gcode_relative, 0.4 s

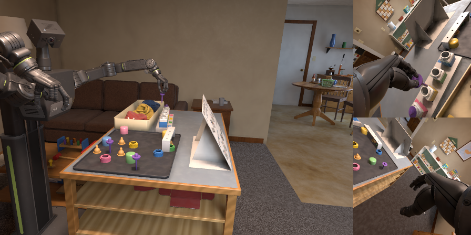R 384 -472 333, 0 0 -100, 96 29 0, 56, tips 13 5 105, 20 74 105, 5 74 105, -9 34 55, -18 33 50. L 566 473 233, 0 -1 -100, -95 32 0, 6, tips 13 -30 105, 21 -46 105, 5 -51 105, -8 -35 47, -18 -35 43. Base. Camera 839 -1154 521, -10 96 -27, 99 11 4

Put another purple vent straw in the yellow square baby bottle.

T1 G91 G1 X0.0 Y0.0 Z0.0 A0.0 B0.0 C0.0 S56.4
T2 G91 G1 X12.8 Y22.3 Z-32.9 A0.1 B0.2 C3.4 S0.0
